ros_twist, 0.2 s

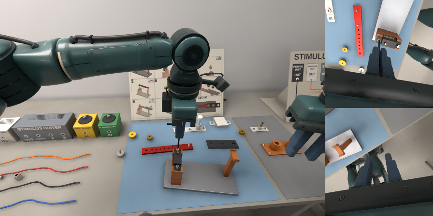R 278 -317 1040, -1 0 -100, -36 -93 1, 26. L 381 -80 1017, 0 0 -100, -99 14 0, 3. Base. Head -6 37. Camera 116 -9 1302, 79 -8 -61, -10 -100 0

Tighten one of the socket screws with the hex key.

right_twist: {linear: {x: 0.000, y: 0.000, z: 0.000}, angular: {x: 0.00, y: 0.00, z: 0.00}}
right_gripper: {position: 0.026}
left_twist: {linear: {x: 0.001, y: -0.001, z: 0.002}, angular: {x: 0.00, y: 0.00, z: 1.92}}
left_gripper: {position: 0.000}
cmd_vel: {linear: {x: 0.000, y: 0.000}, angular: {z: 0.00}}
head: {pan: 0.00, tilt: 0.00}
